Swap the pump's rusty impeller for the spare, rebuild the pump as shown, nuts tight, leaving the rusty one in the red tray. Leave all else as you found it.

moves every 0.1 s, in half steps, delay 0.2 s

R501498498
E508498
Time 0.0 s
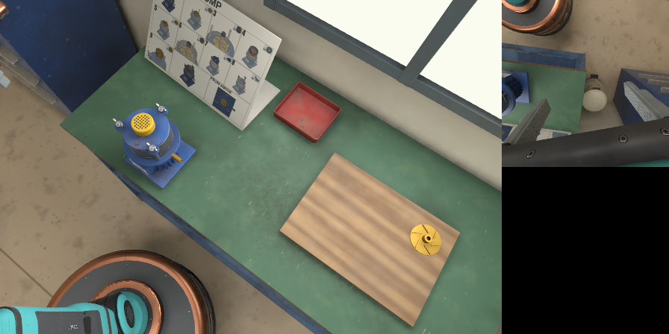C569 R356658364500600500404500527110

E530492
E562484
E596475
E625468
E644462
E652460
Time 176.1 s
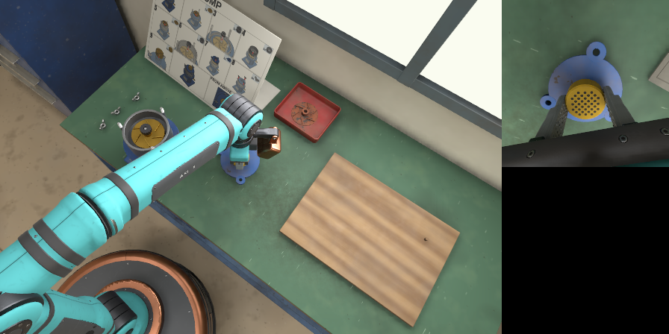C569 R498723346500600500502500600052

hold
hold
hold
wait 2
R496462498502496500500
R492426498502492500500
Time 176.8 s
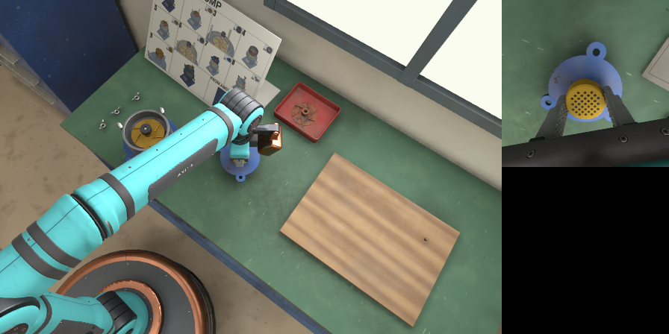C569 R498720346500600500502500600052

R482388498500486500500
R470368500500484498500
R452362501500482500500
R436366502500482500500
R418376503500482500500
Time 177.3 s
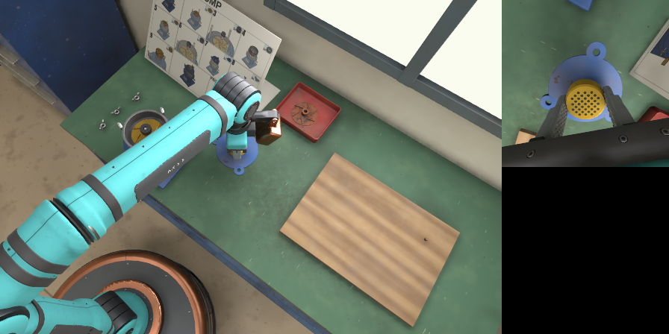C569 R495703346500600500495500600052

R401388503500482500500
R387402503500482500500
R376416503500480500500
R366434504500480502500
R358450505500480502500
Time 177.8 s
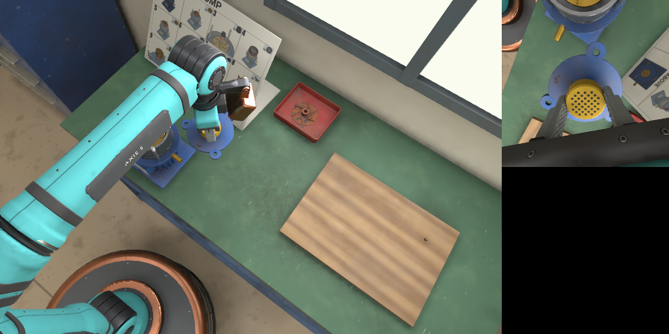C569 R475679347501600500481500598052

R355470507500482502500
R356488505500482502500
R376510505502484501500
R401524503502486501500
R438524503
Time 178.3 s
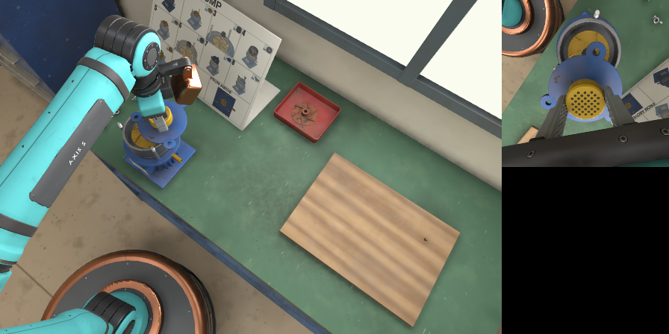C569 R447673349501600500468500595052

hold
hold
R496500499
hold
R499498497
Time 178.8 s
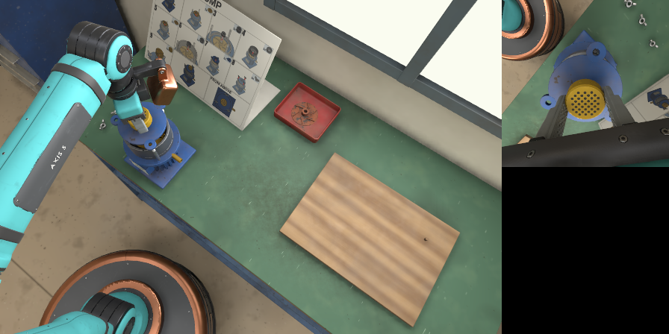C569 R439676349500600500465500594052

hold
hold
R501498498
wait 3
R501508496
R500520496500502500500
R500526496
R499526497
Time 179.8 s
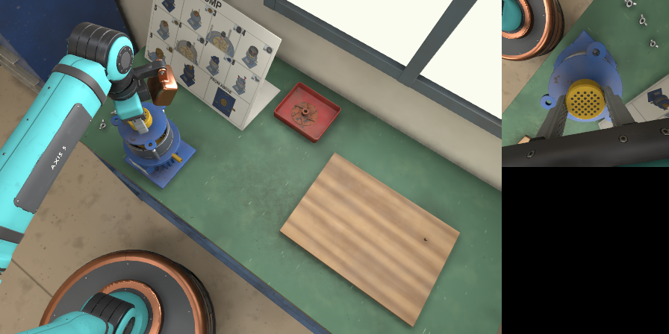C569 R439677349500600500465500594052

R499524497
R499522497
R499514497
hold
hold
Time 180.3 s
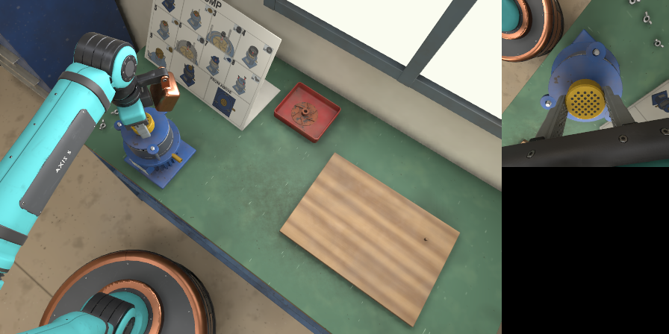C569 R439683349500600500466500594052

hold
R501500498500500500515
hold
hold
hold
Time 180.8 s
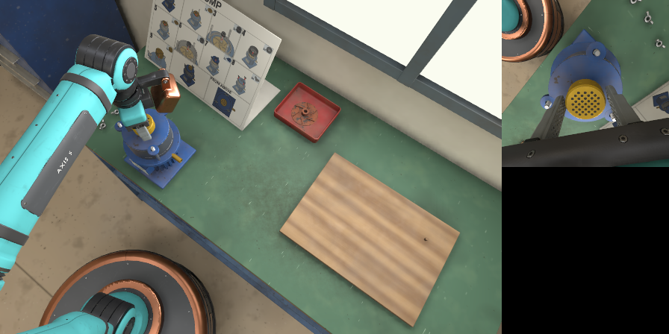C569 R439684349500600500466500594067

R499486497
R499460497
R486440510500496500500
R464432534500492500500
R438446558500486500500
R419472578500484500500
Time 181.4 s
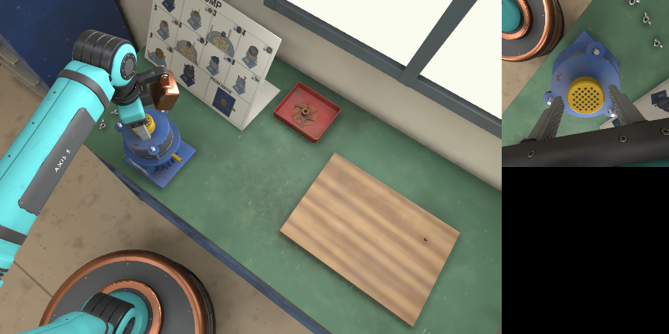C569 R439678350500600500465500594067

R409500586500482500462
R406524590500482500500
R408544588502480501500
R412564582501480503500
R420580573501480503500
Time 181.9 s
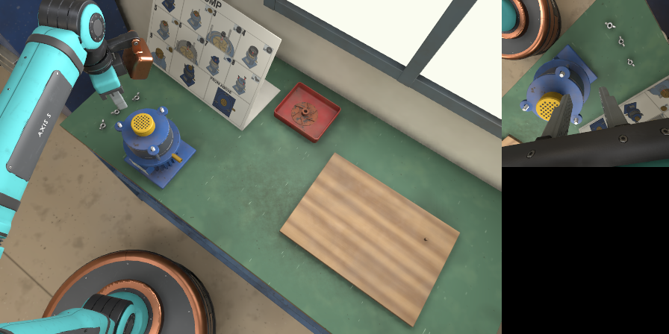C569 R424674364501600500455500590030

R428594565501482503500
R440606557502482501500
R451616547502482501500
R461624536502480501500
R471630526500480500500
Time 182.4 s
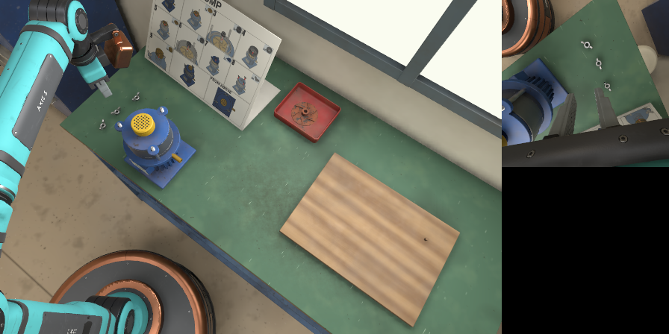C569 R408693380500600500443500582029

R481624515500482500500
R488608508500486500500
R495578503502490501500
R499544499
hold
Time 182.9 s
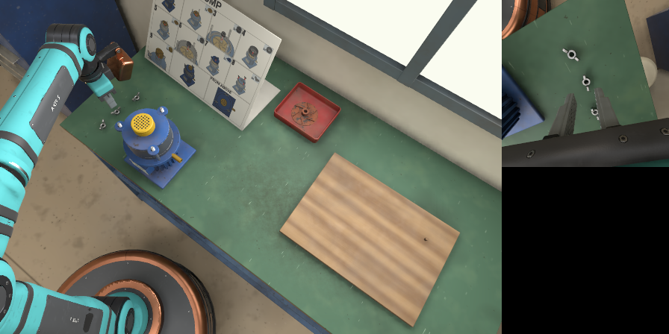C569 R403717385500600499433501574029

hold
R501498499
hold
hold
hold
R501518499
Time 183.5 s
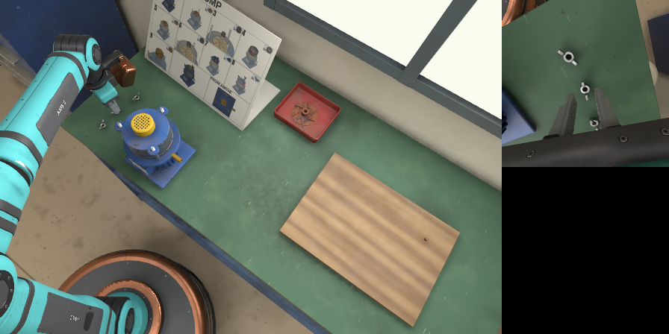C569 R403721385500600500432500573029

R501536499
R501546499500498500500
R501540499
R500524497
R500512497
hold
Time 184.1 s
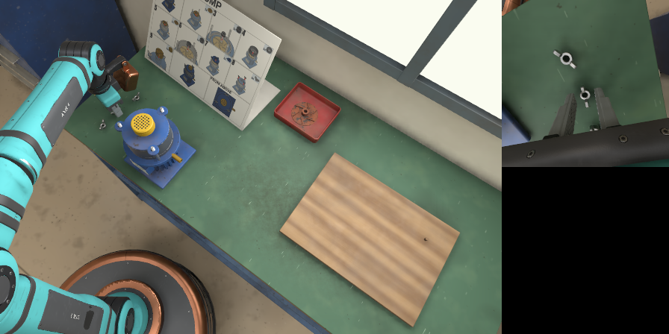C569 R403727385500600500431500573029

hold
R501498499500500500472
R501498499
hold
hold
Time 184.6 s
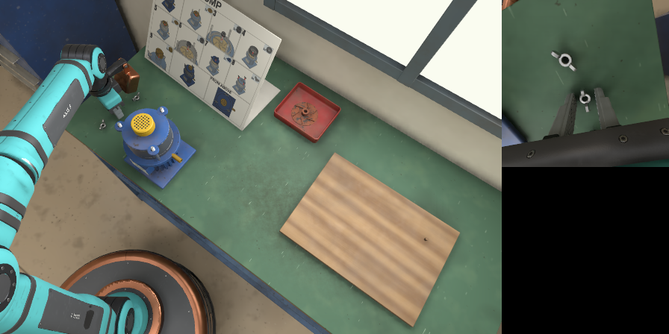C569 R403729385500600500431500573016

R500494497
R500474497
R500456497
R501456499
hold
hold
